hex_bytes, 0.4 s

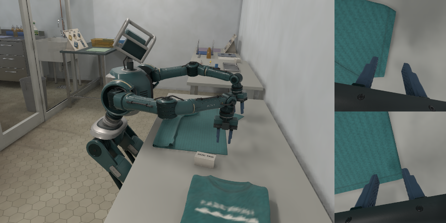R 296 608 1163, 1 100 0, 98 -1 -20, 44. L 463 603 1551, 16 98 -7, 71 -16 -68, 46. Base. Camera 1468, 1 37 93, 100 -3 0

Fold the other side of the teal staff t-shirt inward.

8167DC8F98017FE7B09F990C71190E9378BA7C99DD800800800
